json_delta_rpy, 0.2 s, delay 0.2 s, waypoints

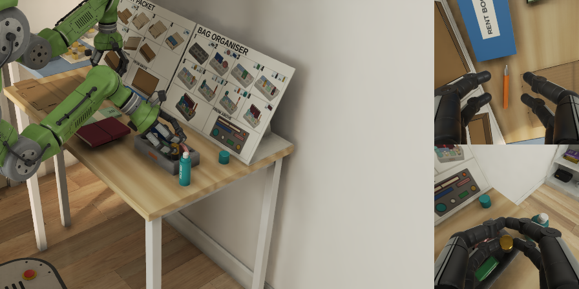R 516 -188 93, 61 -46 -64, -60 -80 0, 0, tips 18 -6 143, 18 4 142, -18 15 145, -18 -16 146. L 558 342 71, 0 -1 -100, -99 15 0, 45, tips 18 30 146, 18 -30 146, -18 -31 147, -18 30 147. Base. Camera -134 -1261 878, 50 69 -53, 83 -56 6

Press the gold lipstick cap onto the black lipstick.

{"right": {"position": {"x": 0.0, "y": 0.0, "z": -8.0}, "grip": 0.16, "thumb": {"thumb_x": 0.0, "thumb_y": -15.3, "thumb_z": 4.1}, "index": {"index_x": 0.0, "index_y": 17.1, "index_z": 5.1}, "middle": {"middle_x": 0.0, "middle_y": 7.1, "middle_z": 1.0}, "ring": {"ring_x": 0.0, "ring_y": -6.1, "ring_z": 1.1}}, "left": {"position": {"x": 0.2, "y": 0.7, "z": 0.3}, "thumb": {"thumb_x": 0.0, "thumb_y": 0.2, "thumb_z": 0.0}, "index": {"index_x": 0.0, "index_y": -0.2, "index_z": 0.0}, "middle": {"middle_x": 0.0, "middle_y": -0.1, "middle_z": -0.1}, "ring": {"ring_x": 0.0, "ring_y": 0.7, "ring_z": -0.2}}, "base": {"forward": 0.1, "left": -0.1, "turn_left": 0.0}}
